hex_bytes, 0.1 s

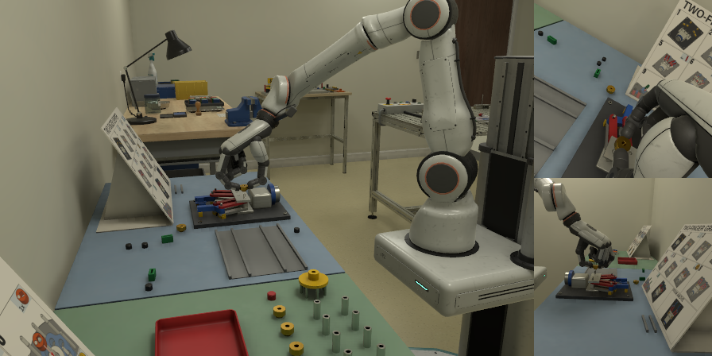R -70 372 1178, 4 99 -16, -98 0 -22, 7, tips 25 46 154, 26 86 156, 9 64 89, -15 60 80, -31 60 72. Base. Camera 1264, -1 28 96, 100 2 0

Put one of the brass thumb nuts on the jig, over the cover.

8057FB813800800800FFF800800800800800800800800800800800800800800800800800800
